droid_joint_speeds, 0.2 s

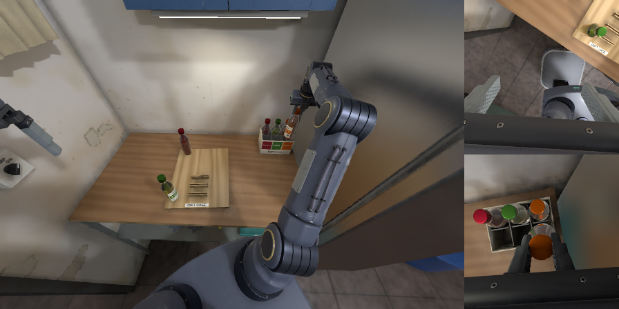R joints 29 28 -9 53 -10 68 -5, 512 -605 278, 28 -18 -94, -53 -85 0, 25. L joints -22 11 -9 57 -20 115 5, 404 267 474, 0 0 -100, 0 -100 0, 110. Torso joints 594. Base. Head -25 48. Camera 44 -35 706, 60 -28 -75, -42 -91 0

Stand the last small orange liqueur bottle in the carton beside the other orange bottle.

[0.02, 0.02, 0.00, 0.09, 0.01, -0.12, 0.00, 1.00, 0.00, 0.00, 0.00, 0.00, 0.00, 0.00, 0.00, 0.00, 0.000, 0.000, 0.000, 0.00, 0.00, 0.00]
